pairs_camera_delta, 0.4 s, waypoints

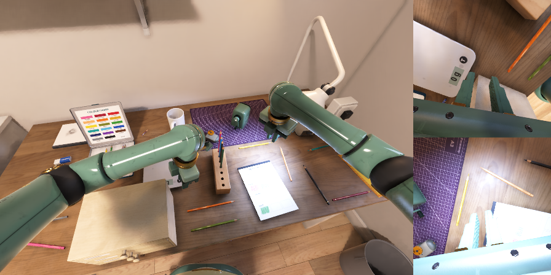R 248 -1 633, 16 52 84, 64 59 -49, 12. L -80 148 569, -15 68 72, 43 70 -58, 26. Base. Head 0 50. Camera 626, 0 -64 -77

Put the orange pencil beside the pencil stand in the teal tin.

R: position x=+0 y=+0 z=+0 | L: position x=+64 y=+57 z=-17 rotation rx=-1.7 ry=+4.8 rz=+12.6 | base forward=+0 left=+0 turn_left=+0.0
